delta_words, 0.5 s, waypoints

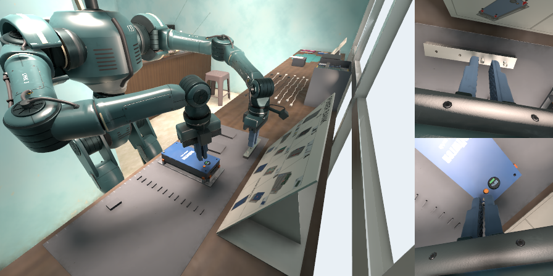R -11 365 468, 8 99 13, 89 -12 43, 5. L 176 417 618, 0 100 0, -57 0 -82, 17. Base. Camera 462, 1 54 84, 100 -2 0

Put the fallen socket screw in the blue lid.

R right 10 down 9 near 10 tipnear 7 ccw 50 tipright 1 close 5 L up 1 open 1 B499500500
